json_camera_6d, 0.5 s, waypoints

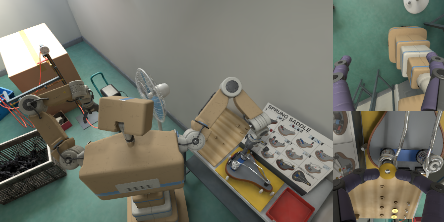R 460 231 1143, 6 63 77, -76 53 -38, 23, tips 0 -22 130, 0 18 131. L -418 54 1207, 6 63 77, 99 -14 3, 126, tips 0 75 146, 0 -74 147. Base. Camera 1203, -7 -63 -77
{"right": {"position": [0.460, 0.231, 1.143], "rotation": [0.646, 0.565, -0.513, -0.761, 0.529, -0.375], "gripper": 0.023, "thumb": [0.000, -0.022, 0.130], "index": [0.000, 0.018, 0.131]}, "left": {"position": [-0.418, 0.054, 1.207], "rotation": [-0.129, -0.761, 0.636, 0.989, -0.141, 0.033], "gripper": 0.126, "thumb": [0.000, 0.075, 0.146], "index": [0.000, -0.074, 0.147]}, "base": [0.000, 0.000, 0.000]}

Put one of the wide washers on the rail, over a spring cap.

{"right": {"position": [0.461, 0.236, 1.149], "rotation": [0.646, 0.561, -0.517, -0.760, 0.532, -0.373], "gripper": 0.009, "thumb": [0.000, -0.016, 0.127], "index": [0.000, 0.007, 0.126]}, "left": {"position": [-0.419, 0.054, 1.207], "rotation": [-0.129, -0.761, 0.636, 0.990, -0.141, 0.033], "gripper": 0.126, "thumb": [0.000, 0.075, 0.146], "index": [0.000, -0.074, 0.147]}, "base": [0.000, 0.000, 0.000]}
